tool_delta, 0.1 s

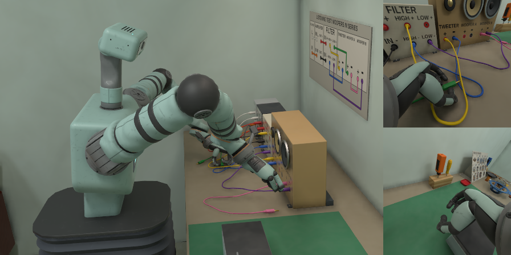R 181 567 1066, 38 89 26, 47 6 -88, 12, tips 14 23 90, 14 56 92, 5 37 62. L 68 763 1656, -3 74 -67, -100 0 5, 12, tips 14 -22 90, 14 -56 92, 5 -37 62. Base. Camera 1562, -3 33 94, 100 9 0

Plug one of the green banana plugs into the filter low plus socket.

R500500500500500500501t500500500i500500500m500500500 L495500498500500500501t500500500i499500500m500501500 B500500500
